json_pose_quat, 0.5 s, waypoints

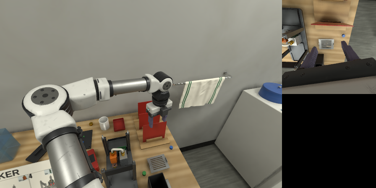R 654 -199 219, 0 0 -100, 27 -96 0, 68. Base. Camera 256 -21 679, 80 -19 -57, -23 -97 0
{"arm": {"position": [0.654, -0.199, 0.219], "rotation": [0.000, -0.990, -0.138, 0.000], "gripper": 0.068}, "base": [0.000, 0.000, 0.000]}

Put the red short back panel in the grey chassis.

{"arm": {"position": [0.707, -0.199, 0.237], "rotation": [0.000, -0.962, -0.272, -0.001], "gripper": 0.028}}
